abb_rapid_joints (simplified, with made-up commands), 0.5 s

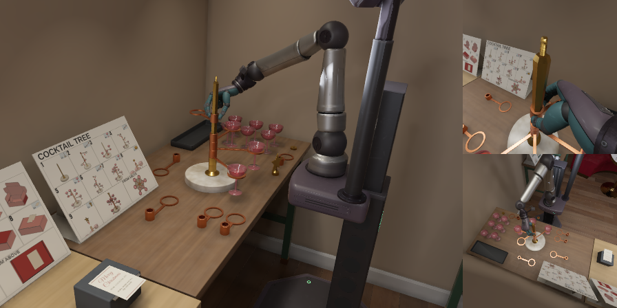R joints 40 11 21 109 56 50 -54, 506 5 279, -4 53 -85, 98 17 6, 24, tips 15 26 124, 23 64 125, 6 64 124, -10 43 56, -22 42 51. Torso joints 612. Base. Camera -152 1326 775, 37 -84 -41, -90 -42 6
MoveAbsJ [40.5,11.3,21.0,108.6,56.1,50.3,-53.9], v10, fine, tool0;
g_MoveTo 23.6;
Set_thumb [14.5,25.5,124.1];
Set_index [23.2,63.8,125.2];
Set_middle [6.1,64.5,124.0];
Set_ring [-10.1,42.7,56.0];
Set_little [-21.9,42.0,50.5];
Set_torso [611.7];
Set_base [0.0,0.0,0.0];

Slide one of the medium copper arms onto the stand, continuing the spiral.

MoveAbsJ [42.1,15.2,23.2,111.7,59.2,45.7,-60.6], v80, fine, tool0;
g_MoveTo 8.8;
Set_thumb [17.5,54.5,113.8];
Set_index [21.3,49.6,120.2];
Set_middle [5.7,48.6,116.0];
Set_ring [-10.2,43.6,55.1];
Set_little [-21.5,42.1,50.4];
Set_base [0.0,-0.1,0.0];
